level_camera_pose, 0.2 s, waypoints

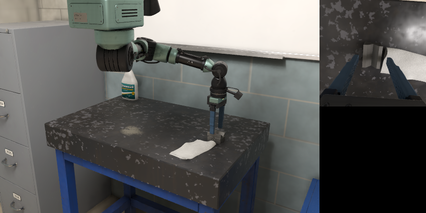R 230 493 1175, 0 100 0, -59 0 -81, 64. Camera 552, 0 32 95, 100 0 0
R558623544500600500441500419064

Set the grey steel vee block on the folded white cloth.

R558627544500600500441500419064
